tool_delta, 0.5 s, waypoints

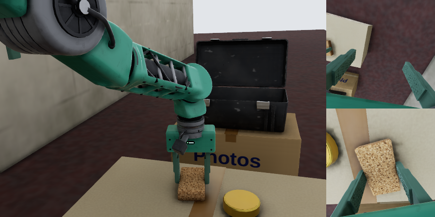R 50 398 641, 0 100 0, -99 0 13, 61. L -341 56 584, 0 100 0, -95 0 32, 104. Base. Camera 722, -2 31 95, 100 6 0

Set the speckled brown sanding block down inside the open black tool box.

R500500424500501500491
